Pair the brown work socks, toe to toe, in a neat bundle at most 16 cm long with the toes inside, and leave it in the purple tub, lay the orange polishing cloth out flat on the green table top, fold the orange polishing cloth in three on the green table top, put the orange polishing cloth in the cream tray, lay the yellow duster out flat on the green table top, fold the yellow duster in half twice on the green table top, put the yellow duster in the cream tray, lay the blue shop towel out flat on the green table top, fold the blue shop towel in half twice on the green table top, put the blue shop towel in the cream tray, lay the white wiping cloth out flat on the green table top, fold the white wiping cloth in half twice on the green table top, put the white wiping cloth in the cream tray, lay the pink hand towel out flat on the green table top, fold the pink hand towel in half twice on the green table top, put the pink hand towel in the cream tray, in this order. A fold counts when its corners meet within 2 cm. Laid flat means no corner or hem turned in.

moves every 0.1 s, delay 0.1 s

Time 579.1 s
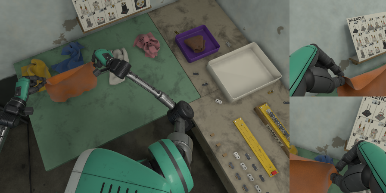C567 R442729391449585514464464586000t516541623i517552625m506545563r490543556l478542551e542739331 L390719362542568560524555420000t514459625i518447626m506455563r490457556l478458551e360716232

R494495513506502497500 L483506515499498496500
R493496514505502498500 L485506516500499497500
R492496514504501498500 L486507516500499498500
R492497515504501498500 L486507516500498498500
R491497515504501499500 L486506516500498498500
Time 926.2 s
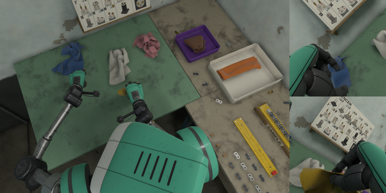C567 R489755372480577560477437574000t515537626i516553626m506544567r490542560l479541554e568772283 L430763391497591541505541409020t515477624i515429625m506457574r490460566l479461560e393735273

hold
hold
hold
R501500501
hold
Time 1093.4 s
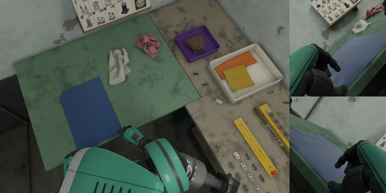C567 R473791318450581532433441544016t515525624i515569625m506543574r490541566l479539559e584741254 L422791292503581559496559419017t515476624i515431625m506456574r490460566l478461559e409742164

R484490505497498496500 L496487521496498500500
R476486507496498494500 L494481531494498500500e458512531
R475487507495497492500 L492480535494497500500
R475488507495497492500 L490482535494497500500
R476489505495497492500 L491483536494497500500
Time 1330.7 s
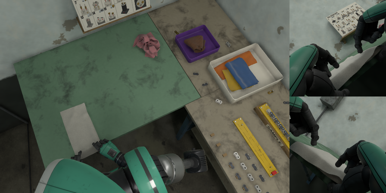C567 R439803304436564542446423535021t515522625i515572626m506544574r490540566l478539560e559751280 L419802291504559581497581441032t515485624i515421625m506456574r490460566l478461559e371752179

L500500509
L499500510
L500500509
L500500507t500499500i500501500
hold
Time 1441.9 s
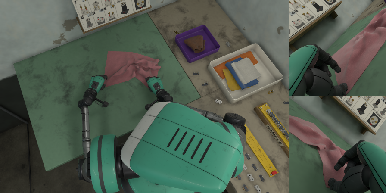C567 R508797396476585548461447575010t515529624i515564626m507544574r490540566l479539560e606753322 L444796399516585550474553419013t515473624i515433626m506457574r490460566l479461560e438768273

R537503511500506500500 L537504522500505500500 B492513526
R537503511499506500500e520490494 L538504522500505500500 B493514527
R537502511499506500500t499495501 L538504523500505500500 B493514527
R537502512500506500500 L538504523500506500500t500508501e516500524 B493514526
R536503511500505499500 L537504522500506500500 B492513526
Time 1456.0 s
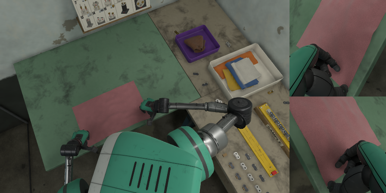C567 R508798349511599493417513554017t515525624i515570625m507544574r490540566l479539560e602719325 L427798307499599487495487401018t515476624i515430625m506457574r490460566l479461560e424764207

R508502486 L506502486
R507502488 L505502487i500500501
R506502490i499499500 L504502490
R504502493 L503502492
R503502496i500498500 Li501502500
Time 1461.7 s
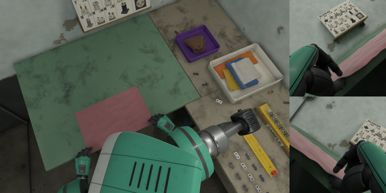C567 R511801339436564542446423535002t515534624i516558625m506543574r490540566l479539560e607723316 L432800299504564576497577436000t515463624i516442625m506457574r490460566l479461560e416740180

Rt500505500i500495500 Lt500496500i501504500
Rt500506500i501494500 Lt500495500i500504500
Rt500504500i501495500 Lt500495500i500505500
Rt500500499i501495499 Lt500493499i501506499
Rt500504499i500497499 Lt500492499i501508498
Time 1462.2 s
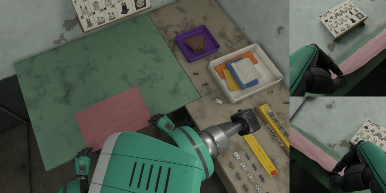C567 R512801339436564542446423535000t515538625i517553626m506543575r490540566l479539560e607723316 L432800299504564577497577436000t515461626i516444627m506457574r490460566l479461560e416740180

Rt500510498i501493498m500500499r500500499l500500499 Lt500494498i501507498
Rt500511498m500500497r500500497l501500497 Lt501490496i502511496m500500498r500500498l500500498
Lt501489496i502513496m500500497r500500497
Rm500500497r500500497l501500497 Lt501490497i502510497m500500497r500500497l501500497
Rm500500497r500500497 Lt501489497i502511497m500500497r500500497
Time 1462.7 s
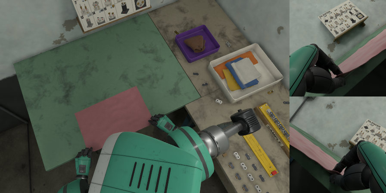C567 R512801339436564542446423535000t515538626i517552626m506544572r490540564l479539557e607723316 L432800299504564577497577436000t515461625i516445626m506457572r490460564l479461558e416740180

Rm500500497l500501498 Lt501488496i502511496m500500497r500500497l501500497
Rm500500497r500501498 Lm500500497r500500497
Rl500501499 Lm500500497r500499498
Rr500501499l500501499 Lm500499498l500499499
Rr500501499
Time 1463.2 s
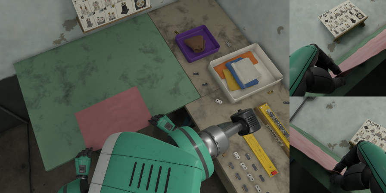C567 R512801339436564542446423535000t515538626i517552626m506544567r490542560l479541554e607722316 L432800299504564577497577436000t515460625i516445626m506456566r490459560l479460554e416740180

Lr500499499
Lr500499500
hold
hold
Lm500500501
hold
hold
hold
hold
Ri501492498
Rt500510497m500501499
Rr500500499l500500499
Rt501511496i502491497m500500499
Rm500500499r500501498
hold
hold
Rr500500501
hold
Rm500500501
hold
hold
hold
hold
Rl500500501
Rr500499500
hold
hold
Rl501500500
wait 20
R500496501 L500496501499500500500
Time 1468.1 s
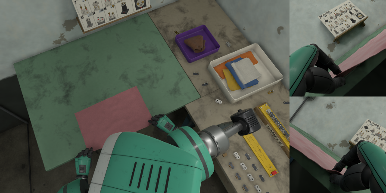C567 R512801339436564542446423535000t516538625i518552626m506544567r490541559l479541554e607723316 L432800299504564577497577436000t515460625i516445626m506456567r490459560l479460554e416740180

R499493501499500499500 L500492501498500500500
R499490502498500498500 L500489502497500500500
R498488503498501497500i500491497 L499488502497499501500t500490497i501510497m500500499r500500499
R497486506497502494500 L498486505494498501500t500492497i501509497
R496485508494503491500t500512496i501490496m500500499l500500499 L497484508490497500500
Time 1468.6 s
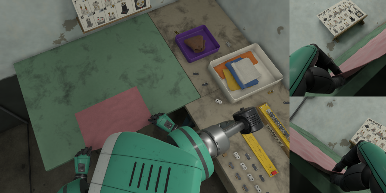C567 R511796340439569540443427538000t515538625i516552626m506544567r490541559l479541554e609717316 L431796299503569573497573431000t515460625i516446626m506456567r490459559l479460554e418738177

R495483510492504490500t500509498i501493498r499501499 L497482512487496500500t501491497
R494481512492504490500r499500500 L496481514487496500500i502509497
R493480514492503489500m500500501 L495480515487497501500t501490497i502510497
R492480515492503489500l500500501 L494480516487497501500t501489497i502511497m500500499l500499499
R491481516491504488500t501509497 L493481516485496500500t501488497i501512496m500500498r499499498e551536525
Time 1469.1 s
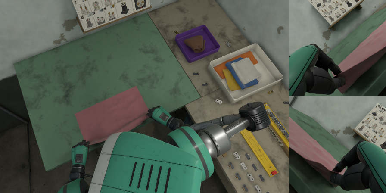C567 R508787346456583533433445550000t515539625i516553626m506544567r490541559l478541553e611706317 L429787306499583555501555417000t515460625i517446626m506456566r490459559l479460554e438747177

R491481516490505488500t501508497 L493481517483495499500t501487496i501513496l500499498
R491481516489505488500t501509497 L494481517483495499500t501485495i502513495m500499498r500499498
R491481516489505488500t501510497i502490497m500500499l501500499 L494483517483496499500t502484495i503514495
R490483516489505487500t501511496i502489496m500500498r500501499 L493484517483496498500t502485495r500499499
R490486517488505486500t501513496i502488496m500500497r500501498l500501498 L493486519482495498500l500500499e472525556
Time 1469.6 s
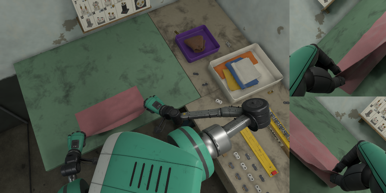C567 R505778354477595520429469564000t515538625i517552626m506544566r490542559l479541553e610704319 L426779313497595530509530405000t516459625i518446627m506455564r490457557l479459552e448765198

R490489516487505487500t501512496i502490496r500501498 L492488519482495498500m500500499
R491491516488504488500t501515496i502489496r500501498l500501498 L492491518483495499500i500516494
R492494515488504489500t500514496i501490496 L493493516484495498500
R493494515489504490500t500511497i500493497l501500500e479520520 L494494515485495498500
R492495515489505490500m500500501r500499501l501499502 L493495516485496497500e477498549
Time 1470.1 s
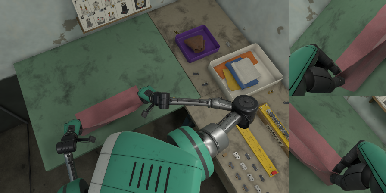C567 R501774361498600501431498572000t515538626i517551625m506544564r490543556l478542551e602715327 L422774321499600502519502402000t514459625i516446626m506455563r490457556l478459551e435771226

R491497517489505490500m500500502r500499502 L492497518485496497500e470492546
R489500520488505489500r500499502 L490500522485495497500
R487505524487506489500m500500502 L489505525484494496500e479487546
R486510526486507489500t501513497i502491497m500500501 L489509527483493496500e478483544
R487514527486507490500t501512497i501492498 L487513527483493496500
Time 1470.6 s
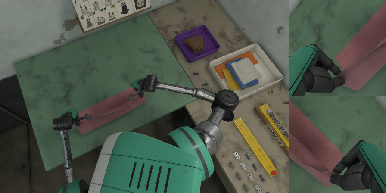C567 R496775371515596478441526576000t515538626i517551625m506544566r490542559l479541553e585725339 L417775331507596474527473407000t514459625i516446626m506455563r490457556l478459551e423765249

R488515524489505491500 L488515524486495496500e487484533
R490515521493503494500t501512497i501491497 L491515520491498497500e487486523
R492515517496501496500t501513496i502488496m500500499r500501499 L492515516495499498500
R493515515496500497500t501514496m500500498l500500499 L494515514496500498500
R494515513496500497500t502515495i503486495m500500497r500501498 L495516513495500498500
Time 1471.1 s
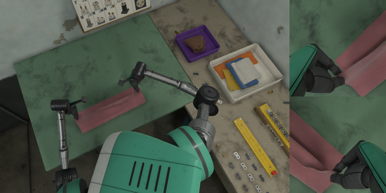C567 R491783380524590464448543574000t514539626i516552626m506544565r490542558l479541553e569730344 L412783341514590458529456415000t514459625i516446626m506455563r490457556l478459551e418759262

R496517511496500497500t502516494i503485494l500501498 L496516512495500499500e495491511
R497513508497500498500t502517494 L497513508497500499500
R498506504499500499500t500515495i500486495m500501499r500501499
Rt500515495i500485494 L500501500500500500500
R501499499t500512497i500488496
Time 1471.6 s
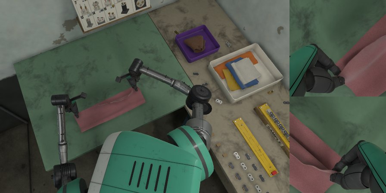C567 R490788384527587460450549571000t514540625i516552626m506545563r490543556l478542551e563731345 L411788344515587454528451417000t514459625i516446626m506455563r490457556l478459551e417756265

Rt502509497i502491497m500499502r500499501l500499501
Rm500499503r500499502l501499502
Rr500499502
Rt501510497m500500502
Rl500500501 L500500500
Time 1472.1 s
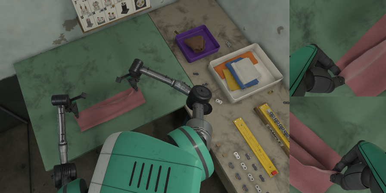C567 R490788384527588460450548572000t515539625i517552626m506544566r490542558l479541553e564731345 L411788344515587454528451417000t514459625i516446626m506455563r490457556l478459551e417756265

Rr500500501
hold
hold
hold
hold
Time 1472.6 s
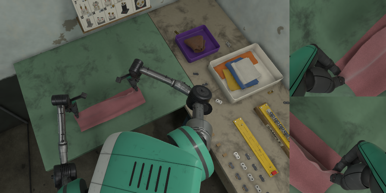C567 R490788384527588460450548572000t515540625i517552626m506544566r490542559l478541554e564731345 L411788344515587454528451417000t514459625i516446626m506455563r490457556l478459551e417756265

hold
hold
hold
hold
R499503503 L499503503
R498507506 L498507506
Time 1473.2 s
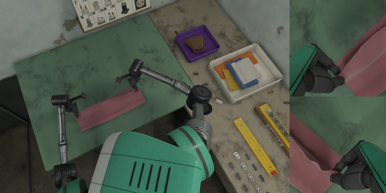C567 R490788384527588460450548572000t515540625i517552626m506544566r490542559l478541554e563731345 L411788344515587454528451417000t514459625i516446626m506455563r490457556l478459551e417756265

R497510508499500499500 L497509508499500500500e497495505
R498509508 L497509507
R498508506 L497508506499500499500e494494503
R499507505500500500500 L499507504
R499507504 L499506503
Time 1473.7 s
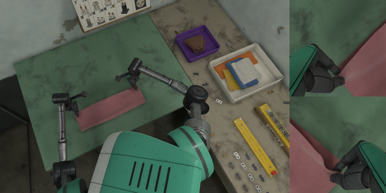C567 R488792387528587459450549571000t515540625i517552626m506544566r490542559l478541554e559732346 L410793347516586452528450418000t514459625i516446626m506455563r490457556l478459551e415754268

R499507504 L499506503
R499507503 L499506503
R499507503 L499506502
R499506502 L499506502
R500505502 L499505501
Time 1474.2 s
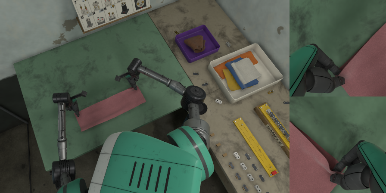C567 R488796389528587459450550571000t515540625i517552626m506544566r490542559l478541554e557733346 L409796349516586452528450418000t514459625i516446626m506455563r490457556l478459551e416753269

L500503500
hold
L500500500
hold
hold
hold
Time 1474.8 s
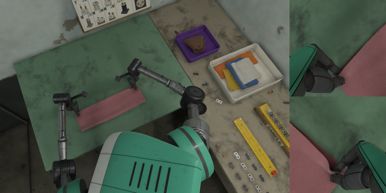C567 R488797389528587459450549571000t515540625i517552626m506544566r490542559l478541554e557734345 L409797349516587452528450418000t514459625i516446626m506455563r490457556l478459551e416754269

R501498497t501509498i501492498m500500501r500499501l501499501 L501498497t502488496i503514495m500500501l500500501
R503497495t501506498i500496498m500499504r500500502l501499502 L502496495t501493497i501509497m500501505r500502503l500500503
R503496494t501497499i499505500m500500506r499501503l500499504 L502496494t501504499i500499499m500502510r500502507l501502507
R503496496t500502499i499501500m500500506r499501504 L502496495t500502500i499501499m500500508r500502508l500501505
Rt501497498i499508499m500500504r500500502l500500503 Lt501507500i500495499
R501498499t501502499i499505500r500500501 L500498499t501504500i500497499m500500502r500501503l500500502
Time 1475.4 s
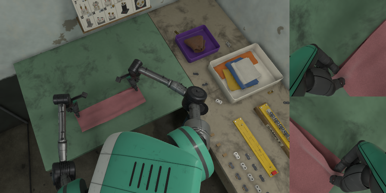C567 R489795387528587459450549571000t514537625i517552626m506544573r490542563l478540558e559733345 L410796347516587453528450418000t515461625i516445626m506456572r490459564l478460557e415755267

R499499501t501497499i499509498r500499501 L499498501t500507500i499492500
R499499503t500498500i500504500l500499501 L498498503t500502500i499497500m500501501r500500501
R497499506t500492500i499507500 L497499505t500506500i499493500m500500501
R496498508t499495501i499504501r500499501 L496499507t500502500i500498500l501501501
R496498509t500492500i499507500 L496499508t500507500i500493500
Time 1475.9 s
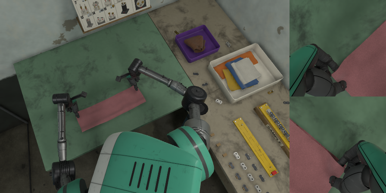C567 R488795389528587459450550571006t515532624i516562625m506544574r490541565l478539559e557733346 L409795348516586452528450418008t515469625i515437625m506456574r490460566l478460559e415753269

R497498508t500497500i500503500 L496498508t500503500i500497500
R497496506t500495500i500505500r500499501 L497495507t500504500i499495500
R497492505t500498500i500502500 L498491506
R498487504t500497500i500503500 L498488504t500503500
R498485503 L498486503t500502500
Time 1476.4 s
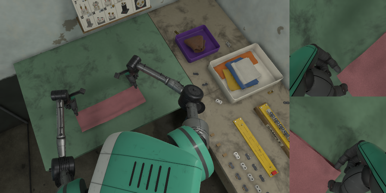C567 R487793393528587459450550571015t515526624i515568625m506544574r490540566l478539560e555732347 L408793352516586452528450418016t515474624i515431625m506456574r490460566l479461560e415751272

R499489502 L499489502
hold
hold
hold
R500500490502502501500 L502499497502507500500
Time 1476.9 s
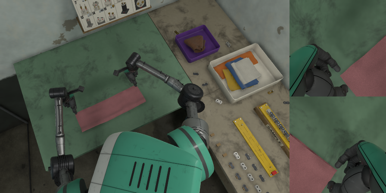C567 R486789393528587459450549571017t515524624i515569625m506544574r490540566l478539560e554731347 L407789353516587452528450418017t515476624i515431625m506456574r490460566l479461560e415750273

R499499481504504501500e518501496 L503499495504513499500
R500500476505506502500 L504500493506517498500
R499499476505506502500 L504499493506517498500
R500500477504506502500 L504500493506517498500
R499500479504505502500 L503500494505517498500
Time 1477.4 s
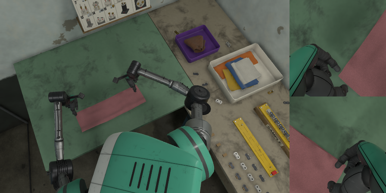C567 R486789383521591464455542579017t515524624i516569625m506544574r490540566l478539560e563732345 L409789350506590458504457410017t515476624i515431625m506456574r490460566l479461560e413753267

R500500481504505502500 L503501494505517498500
R499500481505505502500 L503500494505517498500e492502488
R500501483505506502500 L503500494506517498500
R500501484505506502500 L503500495506517498500
R499501485505506502500 L502500495506517498500
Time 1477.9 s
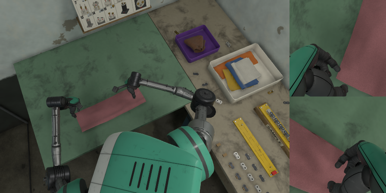C567 R486790374515594470462533586017t515524624i515569625m506544574r490540566l478539560e570734342 L410790348497594466475466409017t515476624i515431625m506456574r490460566l479461560e410754261

R499501486505505502500 L502501496505517498500
R500501488504506502500 L502502495505517498500
R500501489504506502500 L502501496505517498500
R500501490505506502500 L501501496506517498500
R500502491505505502500 L501501497506517498500
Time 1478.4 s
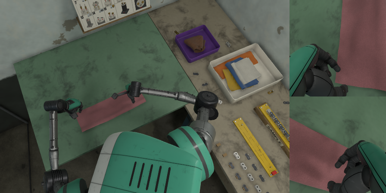C567 R485791368508597477470524592017t515524624i516569625m506544574r490540566l478539560e573736340 L411790346491597477448476418017t515476624i515431625m506456574r490460566l479461560e408754258

R500502493505505502500 L501502497506517498500
R500502494505505502500 L501502497505517498500
R500502496505506502500 L501503497505517498500
R500502497505505502500 L501503498505516498500
R500505499503503501500 L500505499503510499500
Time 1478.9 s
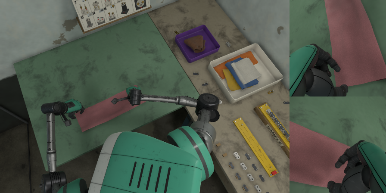C567 R485792366503599485478515596017t515524624i516569625m506544574r490540566l478539560e574737338 L411792345489599490425485435017t515476624i515431625m506456574r490460566l479461560e406754256

R501508500 L500507499
R500510500 L500510500500501500500
R500511500e499501500 L500511500
R500510500 L500510500
R500508500 L501507500
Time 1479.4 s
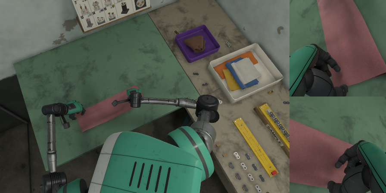C567 R485797366503599486479514597017t515524624i515569625m506544574r490540566l478539560e574738337 L411797345489599491423486438017t515476624i515431625m506456574r490460566l479461560e407755255

R500505499 L501505500
R500503499 L500503500
L500502500
R500501500
Ri499500500
hold
Li500499501
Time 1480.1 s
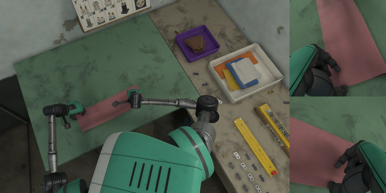C567 R485798366502599486479514597017t515524624i515569625m506544574r490540566l478539560e574739337 L411798345489599492423486438017t515476624i515432625m506456574r490460566l479461560e407755255

hold
Li500498501
R500501501500499500500 L500502497500498500500
R499501505500497500500i500500501 L502502493500496500500
R498502508500495500500 L504503489500494500500i500498500
R497501509500493500500i500502501 L505503487499493500500
R497501510500492500500i499504501 L505503486499492500500
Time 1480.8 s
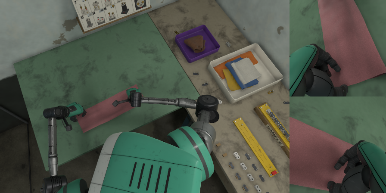C567 R484798368503599487473514595015t515524624i515565625m506544574r490540566l478539560e574738337 L413798342490599492428487432018t515476624i515431625m506456574r490460566l479461560e407757250

R497501511500491500500i499506501 L505503486499491500500
R496501512500491500500 L507503485499490500500
R495501512500490500500i499507501 L508502483499490500500
R493501513500489500500 L510502483499489501500
R492501513500489500500i499507500 L511503483499489501500
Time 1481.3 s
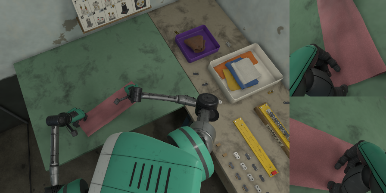C567 R482798374506599488458513590016t515524624i515567626m506544574r490540566l478539560e573737339 L416798335491599490440487421018t515476624i515430625m506456574r490460566l479461560e409760240

R491501512499489500500i500507500 L512503483499488500500
R490501512499488500500 L512503482499488500500
R489501512500487501500 L513503482499487500500
R488501512500487501500 L514503483499487500500
R487501512500487500500 L516502484499487500500
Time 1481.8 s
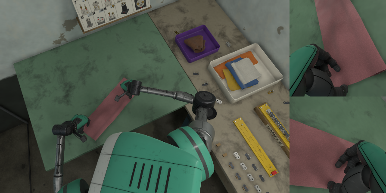C567 R477798380508599489440514579018t515524624i515570625m506544574r490540566l478539560e569736341 L423798327494599489458487410018t515476624i515430625m506456574r490460566l479461560e412763230

R486501511500487500500 L517502484499487500500
R486501511500487500500i499503501e487495506 L518502485499486500500
R485501510500487501500 L518502485499486500500i500499500e519507484
R484501509500486500500i499503501 L519503486498486500500i500499500
R483502508500486500500 L520503487498486500500i500501500
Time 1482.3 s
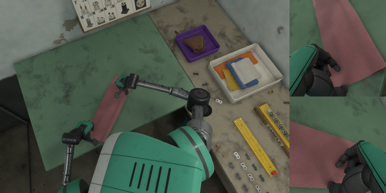C567 R470798385510599491424514563018t515524624i515570625m506544574r490540566l478539560e562734344 L431798320497599487481487403018t515476624i515430625m506456574r490460566l479461560e420766221

R483501508500487500500i500502501 L520502489499486500500
R482502507500487500500 L520502490499486500500
R481502506500487500500 L520502491499487500500i500499500
R481502505500487500500 L520502492499487500500
R482502504500487500500 L520502494499487500500
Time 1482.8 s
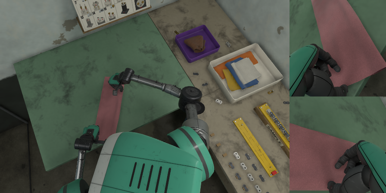C567 R461798388512599494411514544016t515524624i515568626m506544574r490540566l478539560e552734346 L441798315500599487504487401017t515476624i515431625m506456574r490460566l479461560e430769217

R482501503500487500500i500505501 L519502495499487500500i500499501
R481501502499488500500 L519502496499487500500
R481502501499488500500i500506500 L519502497499488500500
R482502500500489500500 L519503498499488500500
R484502500500489500500 L517503498499489499500
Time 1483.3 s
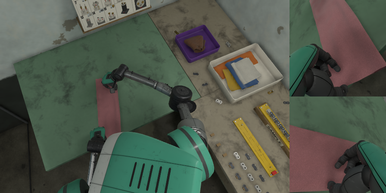C567 R453798389513599496404514525017t515524624i515569625m506544574r490540566l478539560e541733346 L450798313503599487525487404017t515476624i515431626m506456574r490460566l479461560e440770216

R484502499500489500500 L516503499499489499500
R485502498500490500500i499505501 L515503500499490500500e511501504
R486501498500491500500 L514503501499491500500i500499500e506501506
R487501498500492500500 L513503501499492500500e502501507
R487502498500492500500 L512503501499492499500e502502507
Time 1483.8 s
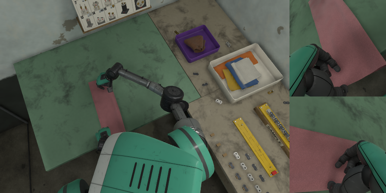C567 R446798389513599498401513509018t515524624i515570625m506544574r490540566l478539560e532732345 L457798314505599488541487410017t515476624i515431625m506456574r490460566l479461560e445771218

R488502497500493500500 L511502501499493500500e501501507
R492501498500495499500 L508502501499495500500
R496501499 L504502501499497500500
hold
Ri499503501
